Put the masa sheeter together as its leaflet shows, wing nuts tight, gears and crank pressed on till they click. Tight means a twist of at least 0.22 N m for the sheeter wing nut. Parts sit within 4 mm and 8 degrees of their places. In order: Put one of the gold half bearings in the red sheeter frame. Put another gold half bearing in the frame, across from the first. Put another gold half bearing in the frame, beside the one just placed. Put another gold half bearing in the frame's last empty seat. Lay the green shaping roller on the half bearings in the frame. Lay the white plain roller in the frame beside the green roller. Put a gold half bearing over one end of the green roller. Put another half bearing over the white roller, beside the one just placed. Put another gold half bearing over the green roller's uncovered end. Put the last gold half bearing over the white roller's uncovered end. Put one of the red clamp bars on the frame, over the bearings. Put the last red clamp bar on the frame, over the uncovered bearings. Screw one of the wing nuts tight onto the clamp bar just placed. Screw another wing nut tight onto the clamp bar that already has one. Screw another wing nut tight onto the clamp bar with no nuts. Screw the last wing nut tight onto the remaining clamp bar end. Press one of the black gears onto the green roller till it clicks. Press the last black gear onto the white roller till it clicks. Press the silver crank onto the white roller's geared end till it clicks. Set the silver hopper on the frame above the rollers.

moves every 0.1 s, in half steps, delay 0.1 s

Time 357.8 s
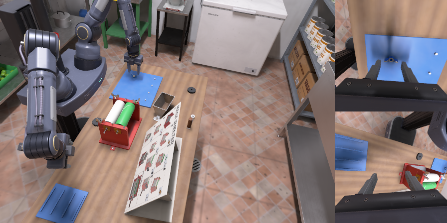C547 R425684359497591542494458590072e412598405 L468725538500600500596500473052e454593555

L498522500
hold
L500502502
hold
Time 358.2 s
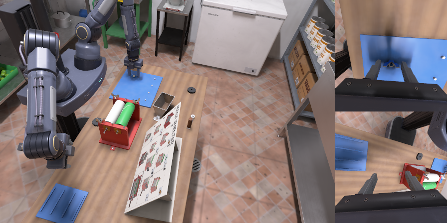C547 R425684359497591542494458590072e412598405 L468730538501600500596499473052e457594552

L498500501
L498500501500500500494
L498500500
L499500498500500500476
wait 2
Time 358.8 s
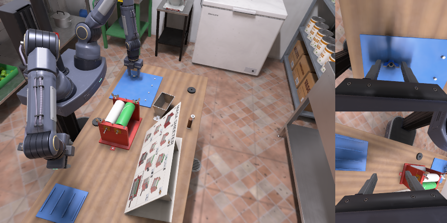C547 R425684359497591542494458590072e412598405 L468730538501600500596500473046e457595551

L498500501
hold
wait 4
L498502500
hold
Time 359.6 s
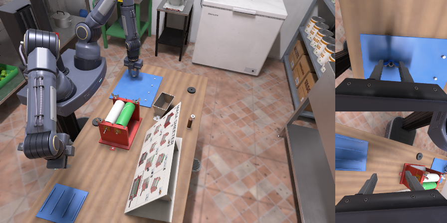C547 R425684359497591542494458590072e412598405 L468730538501600500596500473039e457595550

hold
L500490500
L498476500
L498464500500496500500
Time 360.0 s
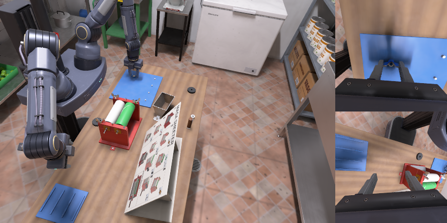C547 R425684359497591542494458590072e412598405 L468728537501600500596500473039e455593553

L499458494500492500500
L501456486500482500500
L500456482500470502500
L499458477500464502500
